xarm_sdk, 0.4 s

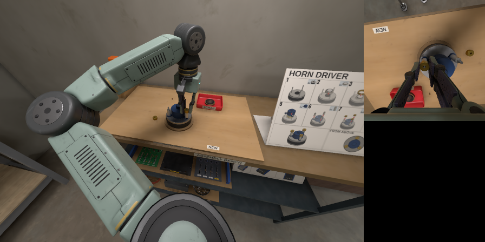R 638 -13 116, 0 0 -100, 32 95 -1, 20. Base. Camera 237 1 437, 71 1 -70, 2 -100 0
arm.set_servo_cartesian([637.6, -13.3, 115.6, -179.7, 0.0, 161.5])
arm.set_gripper_position(143)
base.move(0.0, 0.0, 0.0)

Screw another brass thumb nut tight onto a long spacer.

arm.set_servo_cartesian([637.6, -13.3, 115.6, -179.7, 0.0, 148.6])
arm.set_gripper_position(250)
base.move(0.0, -0.1, 0.0)
